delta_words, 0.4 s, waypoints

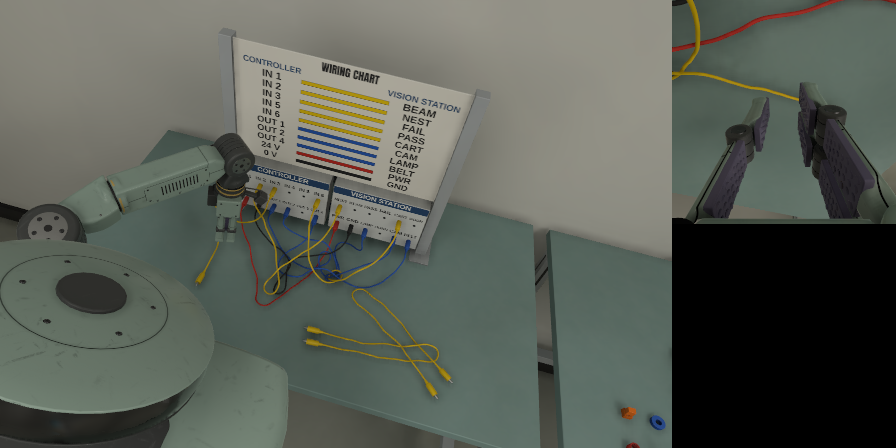R -165 922 761, -12 99 -1, 11 1 -99, 25. Base. Camera 1041, 9 75 66, 99 -12 0

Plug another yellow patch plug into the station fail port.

R left 34 down 31 near 43 ccw 42 B500500500
